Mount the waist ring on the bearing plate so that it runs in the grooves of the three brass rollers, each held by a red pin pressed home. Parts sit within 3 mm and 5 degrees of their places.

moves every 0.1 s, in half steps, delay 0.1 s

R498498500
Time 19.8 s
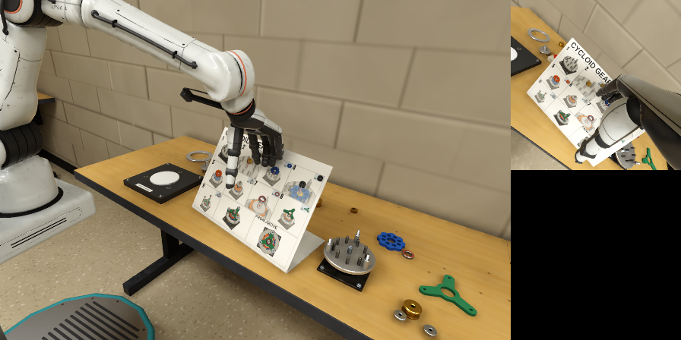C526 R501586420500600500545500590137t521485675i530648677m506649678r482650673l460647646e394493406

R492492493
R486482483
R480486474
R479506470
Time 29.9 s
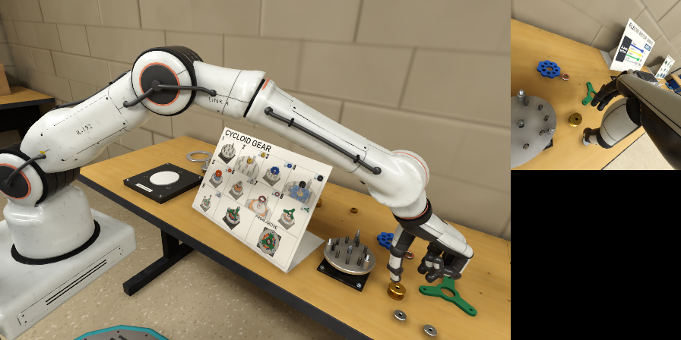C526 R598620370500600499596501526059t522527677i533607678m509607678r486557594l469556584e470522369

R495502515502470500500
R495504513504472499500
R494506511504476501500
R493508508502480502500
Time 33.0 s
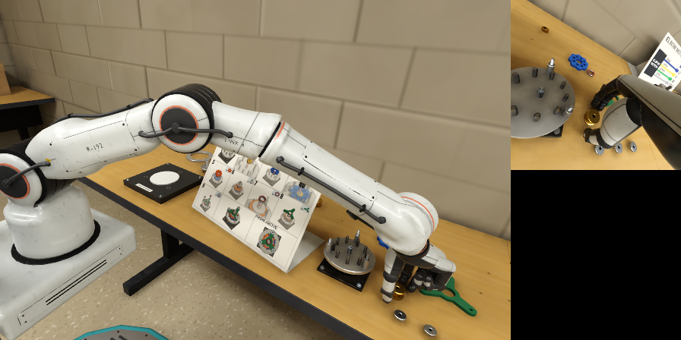C526 R598638374500600500583500556058t521526677i533606678m509606678r486557594l469556584e478537366

Rt500505500i500495500m500494500
Rt500504500i500495500m500494500
Rt500504500i500495500m500494500
Rt500504500i500495500m500494500
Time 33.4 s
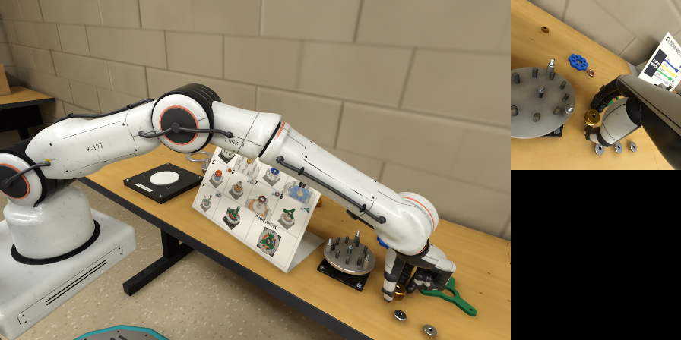C526 R598638375500600500583500556044t522533677i533599678m509597678r486557594l469556584e478537366

Rt500504500i500495500m500494500
Rt500505500i500495500m500494500
Rt500505500i500495500m500494500
Rt500505500i500495500m500494500
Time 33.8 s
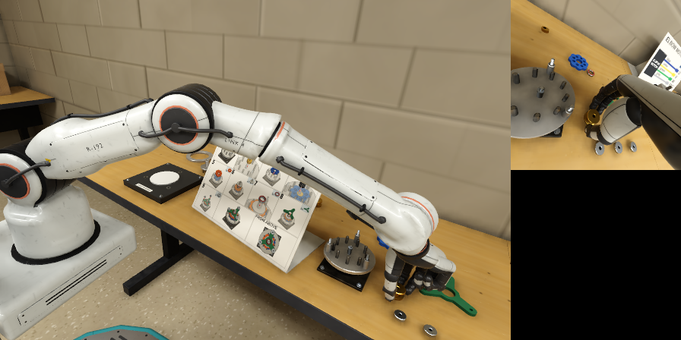C526 R598638375500600500583500556032t522538677i533592678m509590678r486557594l469556584e478537366

Rt499500500i500499500m500498500
Rt500504499i500499499m500499499r500500499
Rt500508498i500497499m500497498r500501496l501500497
Rt501510498r500500496l501501496
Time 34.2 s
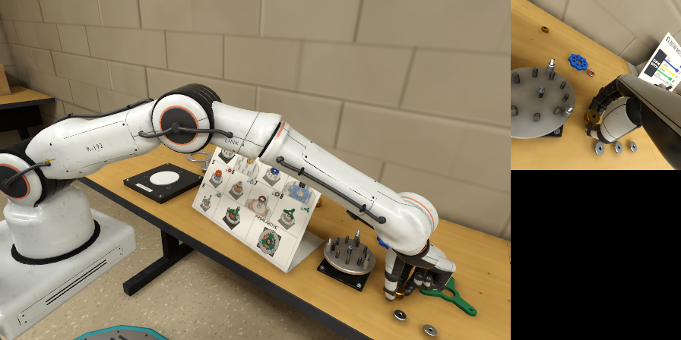C526 R598638375500600500583500556029t521539677i533591678m509587679r486557593l469556584e478537366

Ri499495499m500495498r500500496
Rr500500496l501501496
R498482500i499495499m500494498r500500496
R498460500r500501496l501501497
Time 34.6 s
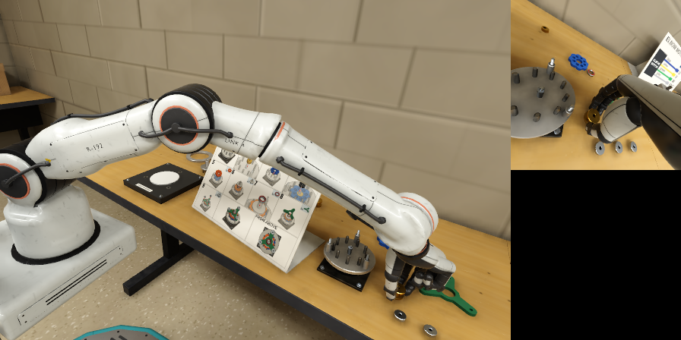C526 R598638375500600500583500556027t522541677i533590678m509587678r486557587l470557579e477536366

R492432500r500501496l500501497
R482412502500502500500
R470400503500506500500t500509498m499496498r500501496l500501497
R456398506500508500500
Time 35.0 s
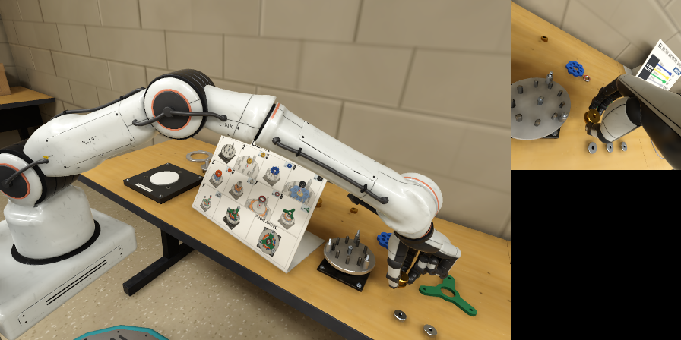C526 R596623375501600500584500554026t522541677i533590678m509586678r486558583l470558575e471525367

R441408509500510502500r499501497l500501497
R429418514500512502500
R418428518498514502500t501508498r499502499
R411438522498514502500
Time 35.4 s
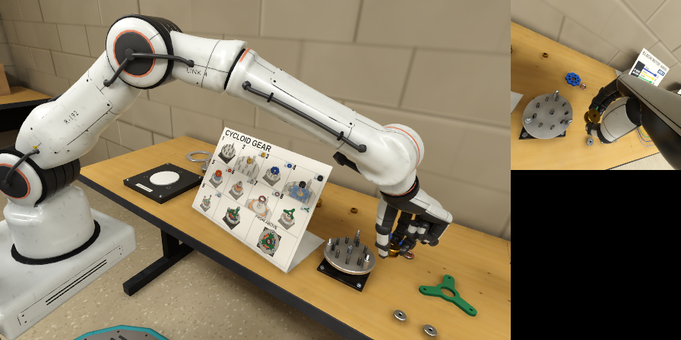C526 R585606377501600500588499548025t521541676i533590678m508586678r486559580l469559572e460510369

R407448525499512504500
R404456529501512504500
R403462534500512502500
R400468538499512504500
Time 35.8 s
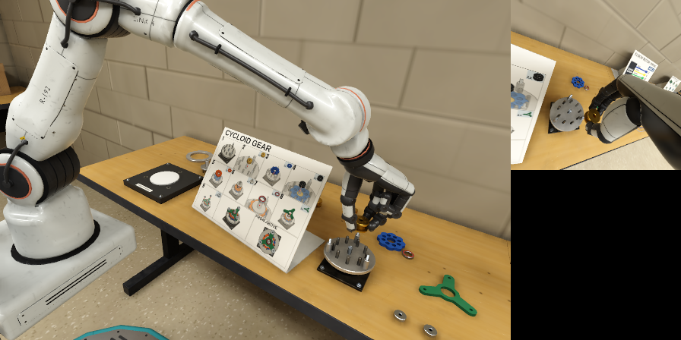C526 R563594383502600501593498537025t522542676i533590678m508586678r485560580l469559572e434491374

R401474542499510504500
R402480548499508504500
R403484552498508502500
R403488554498506502500
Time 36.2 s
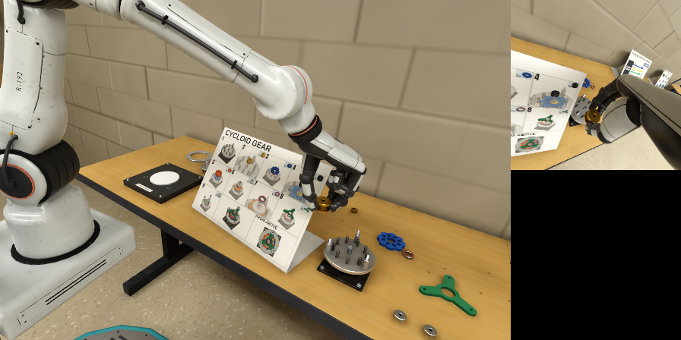C526 R542589393501600500595499530025t522542676i533590678m508586678r485560580l469559572e414484377

R406494556501506504500
R407498560501504504500
R411502561499504504500
R411504563499504504500
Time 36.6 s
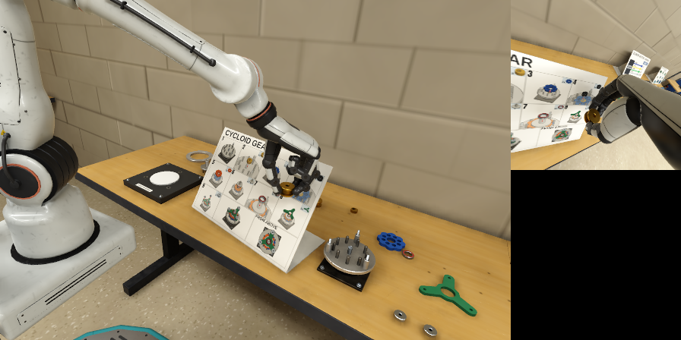C526 R525588404502600500597498526025t522542676i533590678m508586678r485560580l469559572e400482377

R411508563
R410510565500502502500
R412512565
R414516566501502504500
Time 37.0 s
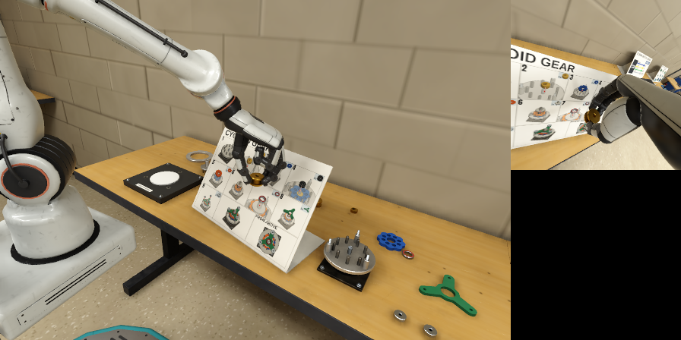C526 R504590419502600499597499523025t522542676i533590678m508586678r485560580l469559572e384483371

R414520566501502504500
R416520566501502504500
R414522566
R414524566503502503500
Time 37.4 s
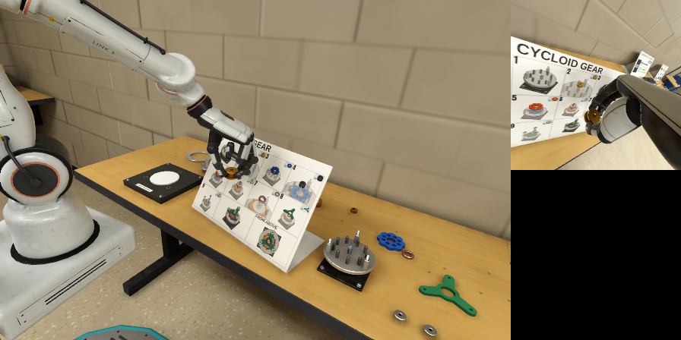C526 R486594434501600499598499520025t522542676i533590678m508586678r485560580l469559572e381484364

R416528564
R416530564501500504500
R414532564501500504500
R416532566501502504500
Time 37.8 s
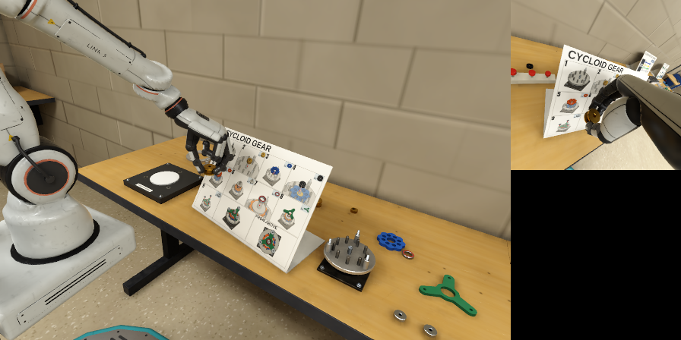C526 R468599447501600500598499519025t522542676i533590678m508586678r485560580l469559572e387484362

R416532564
R418532563
R416532564501500504500
R418534563501502504500
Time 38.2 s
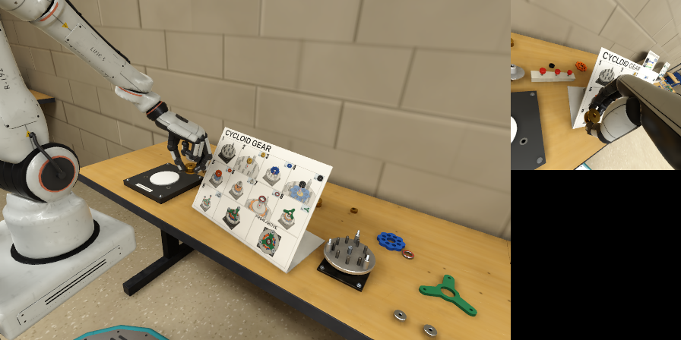C526 R450606461502600500598498517025t522542676i533590678m508586678r485560580l469559572e395482372

R418534563
R419534561499502504500
R428530553
R442524544
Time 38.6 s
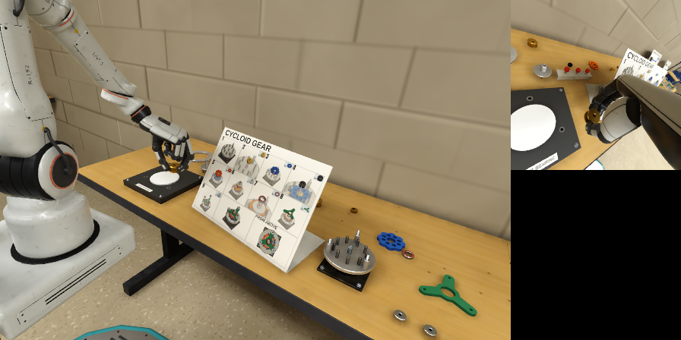C526 R433613475502600500599499515025t522542676i533590678m508586678r485560580l469559572e396483388

R465514526
R486506511
hold
hold
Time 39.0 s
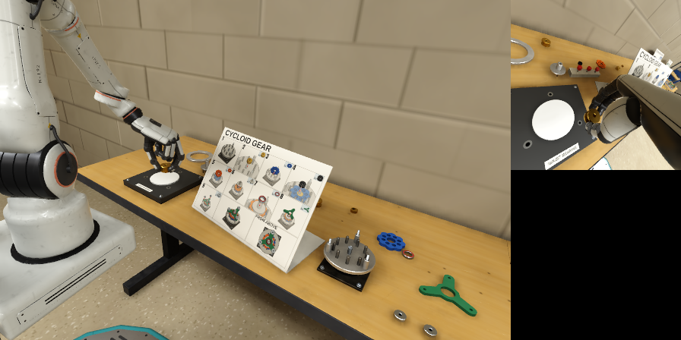C526 R427616480501600499599499515025t522542676i533590678m508586678r485560580l469559572e396484393

hold
R500498498
Rt500507499i499495499
R502498498
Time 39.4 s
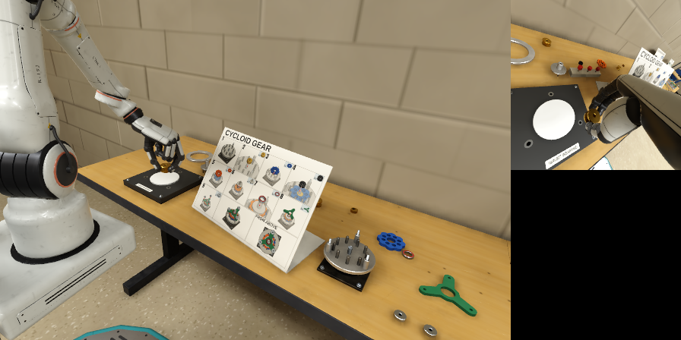C526 R426616480500600500599500516025t522542676i533590678m508586678r485560580l469559572e396484393

hold
hold
hold
R502516498
R503536497
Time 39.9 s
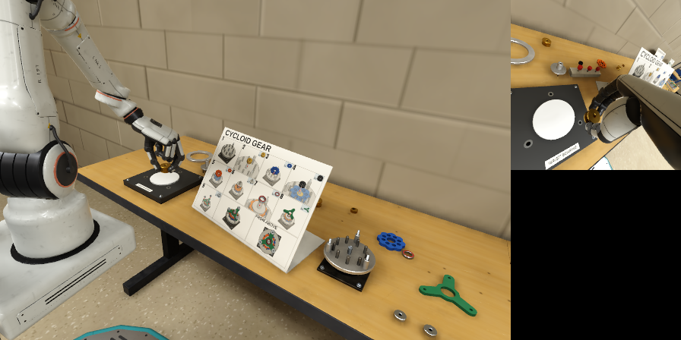C526 R427616480500600500599500516026t521541677i533589678m508586678r485560580l469559572e396484393

R505552497
R506554499
R503550497
R503540497
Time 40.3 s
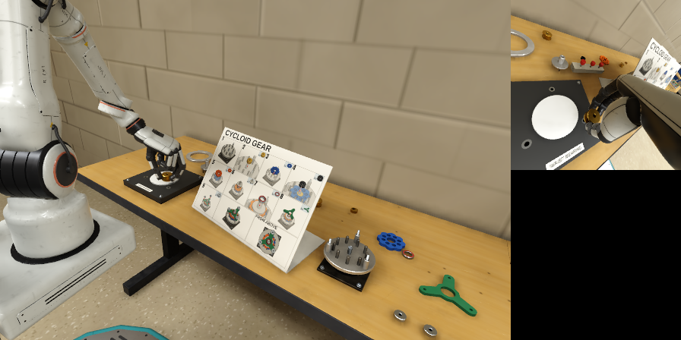C526 R428626480500600499599500516026t521541677i533589678m508586678r485560580l469559572e396486401

R502528498
R502518498
R500508498
hold
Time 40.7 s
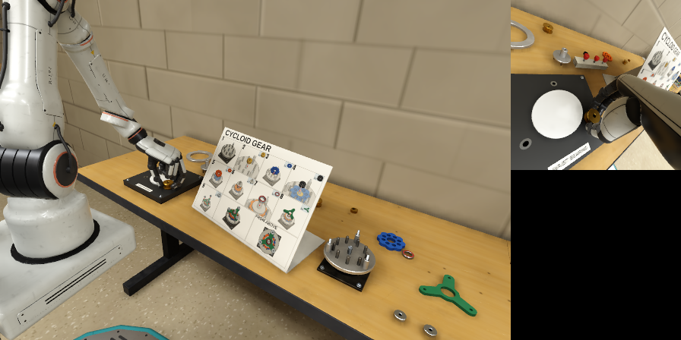C526 R428633480500600500599500516025t521541677i533589678m508586678r485560580l469559572e396487407

hold
Rt500504499i500498499m500498499
Rt500499500i500499500m500499500
Ri500501500m500501500
Rt500498500i500502500m500502500
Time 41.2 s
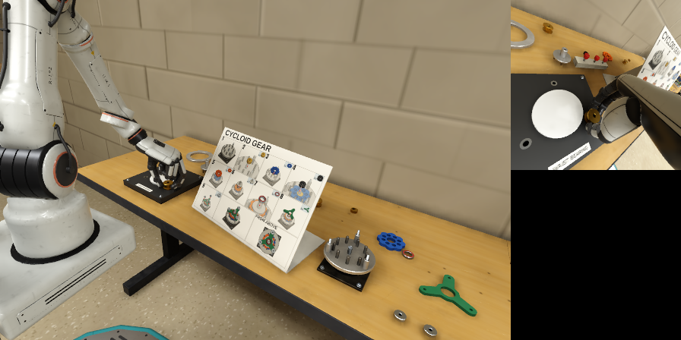C526 R428633480500600500599500516027t521540677i533590678m508587678r485560580l469559572e396487407

Rt500498500i500503500m500503500
Rt500497500i500503500m500503500
Rt500490500i500509500m500510500r500500504l501498504
Rt500489500i500510500m500510500r500498505l500498504
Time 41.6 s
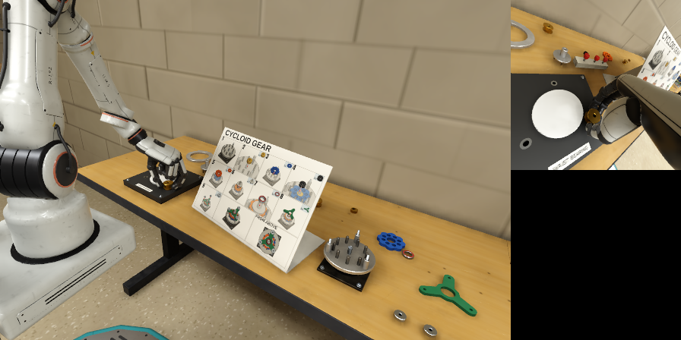C526 R428633480500600500599500516035t521537676i533594678m508592678r486560581l469559573e396487407

Rt500490500i500509500r501496506l501497508
Ri500506500r500498508l500499505
R502490500l501500504
R502468500t500503500i500501500r500500506l501499505
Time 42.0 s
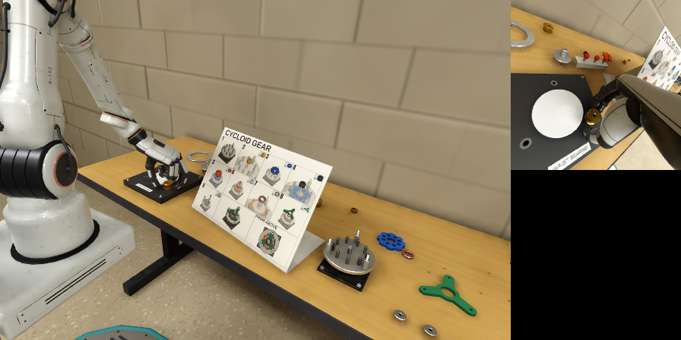C526 R428633480500600500599500516053t521528676i533604678m508600678r486557590l469556581e396487406

R510448508t501509499i500497499m500498499r500500502l501499503
R525440521500498500500t501512499i500494500m500496499r500501496l501501497
R545450537500496500500t500502500i500497500m501501500r500500501l500500501
R563470552500494500500t500499500i500501500m500501500r500500502l500500502
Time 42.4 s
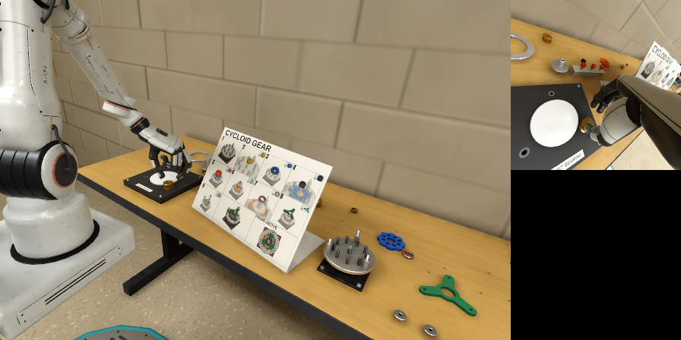C526 R433622484500600500599500517040t522537676i533599678m509597677r486557590l470556581e397485400

R575484561500492500500t499496501i500500501m500503501
R577490563500492500500r500500501
R578490558502492498500i500499500
R582490556503492497500
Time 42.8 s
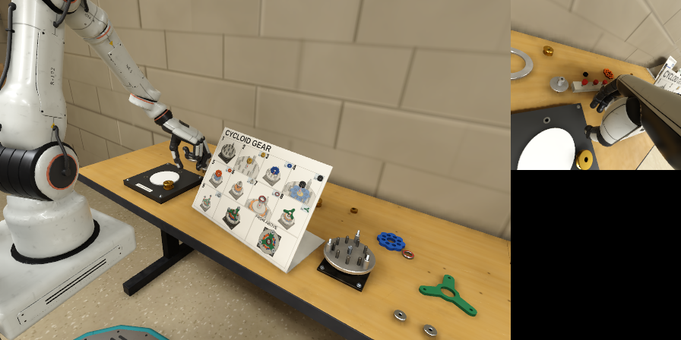C526 R450619498499600499597501523045t521533677i533599678m509600678r486557593l469556584e403488408

R585494551503494497500
R588498546503494497500
R590502535502492498500
R593502522502492498500
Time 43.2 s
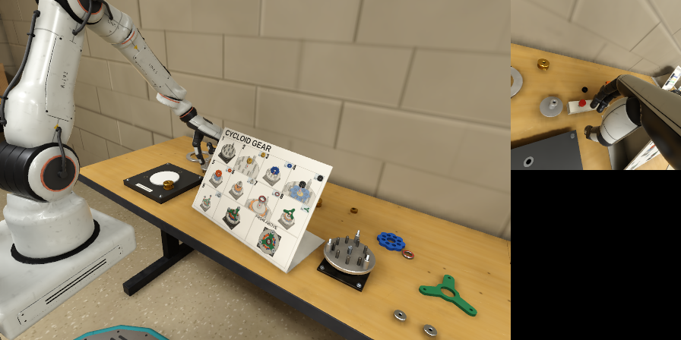C526 R469619508499600499596501529046t521533677i533600678m509600678r486557593l469556584e410493416

R584502510503494497500
R566500500
R540500495503498497500
R516500497
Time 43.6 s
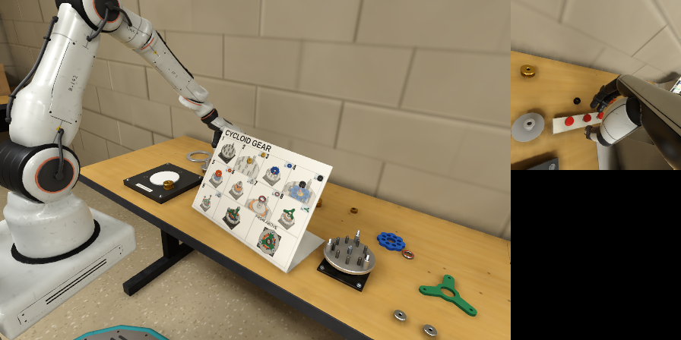C526 R483619509499600499595501532046t521533677i533600678m509600678r486557593l469556584e416495418

hold
hold
R500498498
R500508500t500506500i500496500m500495500
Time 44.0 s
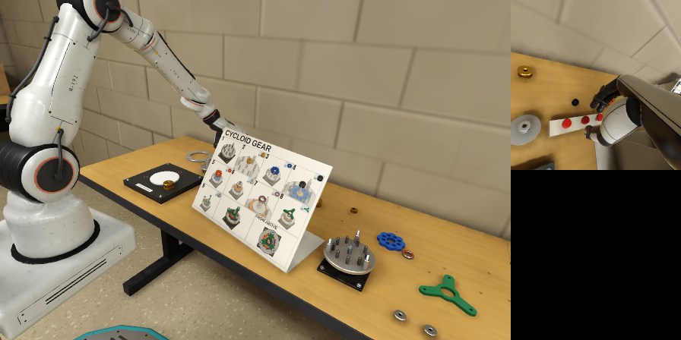C526 R484620508500600500595500532046t521533677i533600678m509600678r486557593l469556584e416495418

R498526502
R498538502t500505500i500496500m500495500
R498538500500500500500t500504500i500496500m500496500
R500528498t500499500i500499500m500499500
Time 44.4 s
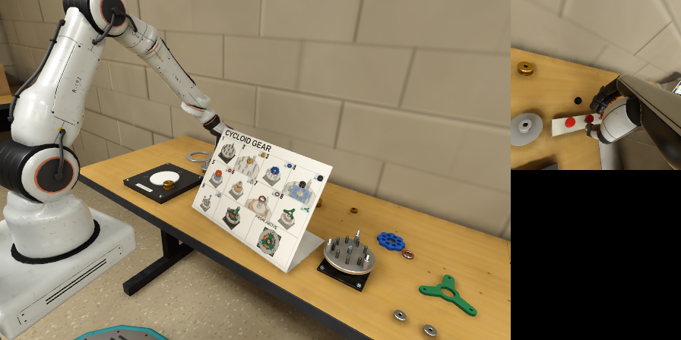C526 R483627509500600500595500532033t521540677i533595678m509594678r486557593l469556584e418498422

R499520496t500504499i500499500m500498499r500500499
R500512498t500501500i500498500m500499500r500500501
Rt500503500i500499500m500498500r499500500
R500498498t500505499i500498499m500497499r500501497l501500498
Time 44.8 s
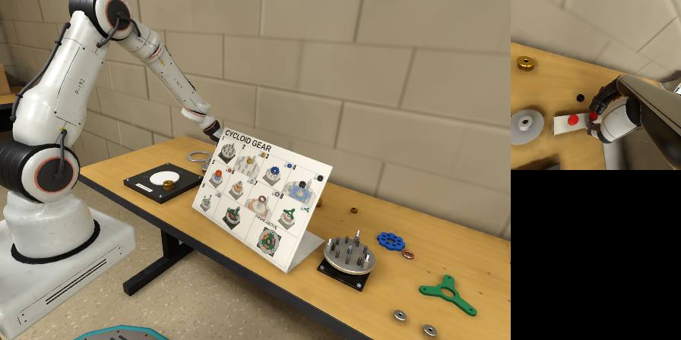C526 R483630509500600500595500532029t521542677i533593678m509592678r486557594l469556584e419499423

Rt500499500i500499500m501500500r500500501l501500500
Rt500498500m500501500r500500501
Rt500502501i500497501m500496501
Rt500505500i500491500m500496500
Ri500495500m500495500
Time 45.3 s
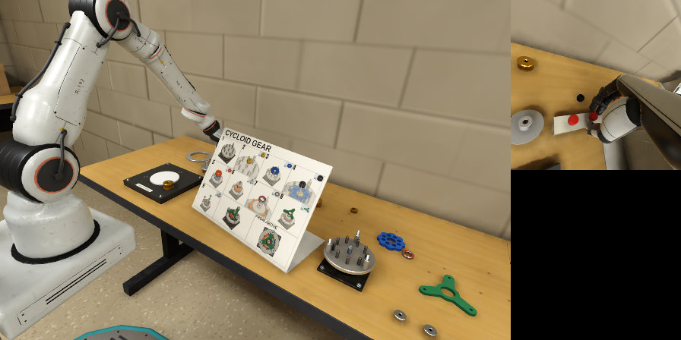C526 R483630509500600500595500532027t521543676i533591678m509591678r486557594l470556584e419499423

Rt500505500i500494500m500495500
Rm500495500
Rt500499500i500499500m500499500
Rt500503499i499498499m500500499r500500499
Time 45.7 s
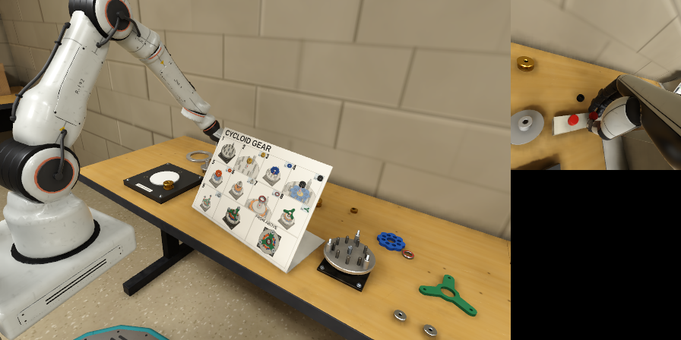C526 R483630509500600500595500532015t521548677i534585679m509584678r486557594l470556584e419499423

Rt501507497i499497498m500498498r500500496l500500496
Rt501510497i499496498m500497498l501500496
Rt501508498r500500496l501501496
Rt501506499i500495499r500500496l501501496
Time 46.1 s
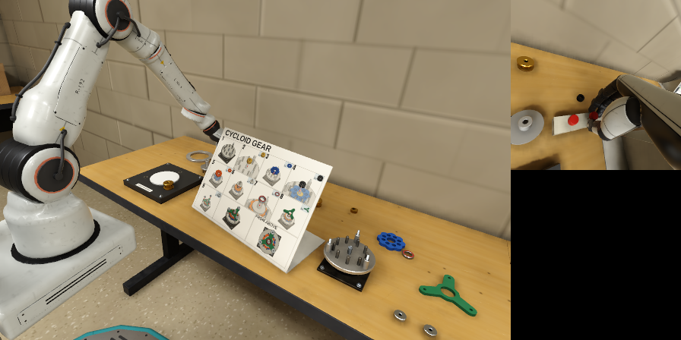C526 R483630509500600500595500532014t521549676i533585678m509583677r486557590l470556581e419499423

Rt501505499m500498500r500501496
R500488498r500501496l500501497
R500468498i499496499r500501496l500501497
R500454498r500501496l500501497
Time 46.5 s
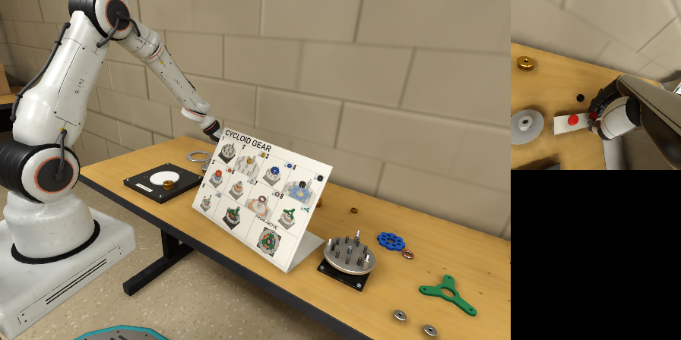C526 R483628509500600500595500532014t521549676i534584678m509583677r486558585l470558576e418498422

R500450500
R497452505r499502498l500501498
R491454516
R478456529
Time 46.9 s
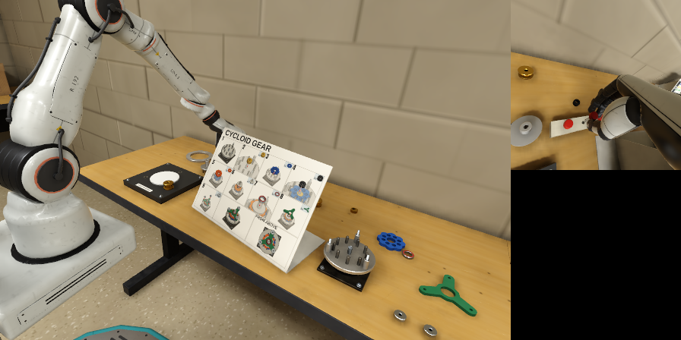C526 R483618510500600500595500532014t521549676i534584678m509583677r486559581l469559573e416495418

R458462542500498500500r500502499
R436470526
R422482489t501507498i499495498r500501499
R418490455t501508498m500497499
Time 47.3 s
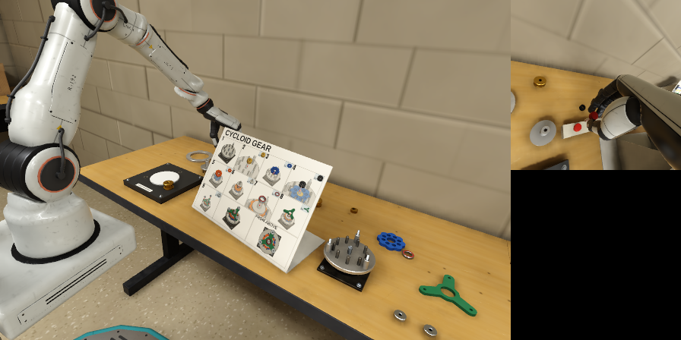C526 R475611517500600500594500533014t521549676i534584678m509583677r486561580l469559573e412494418

R420496436
R425502429498498502500t502509498i499494499m499496499r500500499
R426508424
R424510427498500502500
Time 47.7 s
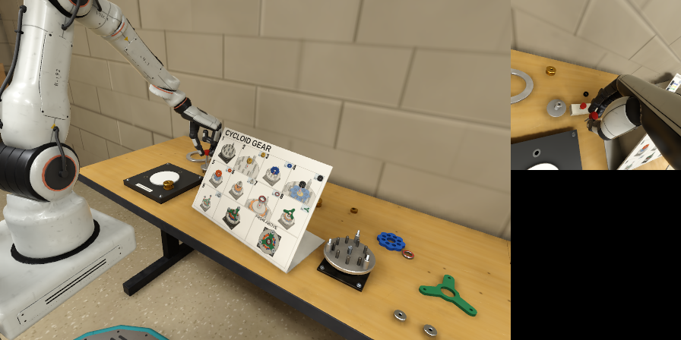C526 R455611504501600501594499533013t521549676i534584678m509582678r486561580l469559573e403487404

R425512429
R421514429
R424516433498502502500
R429514440
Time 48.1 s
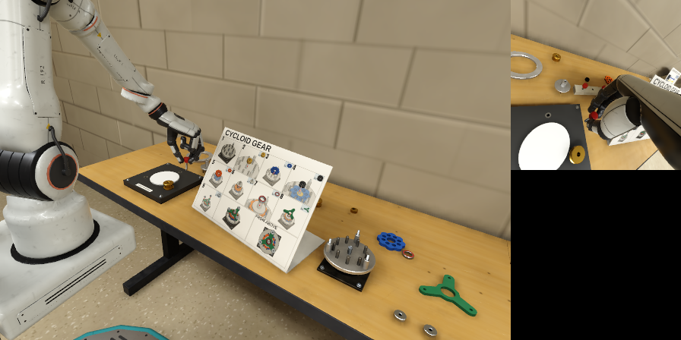C526 R438613489501600501594498533013t522549676i534584679m508582677r486561580l469559573e398484392

R449512454
R469508470
R487504487
hold
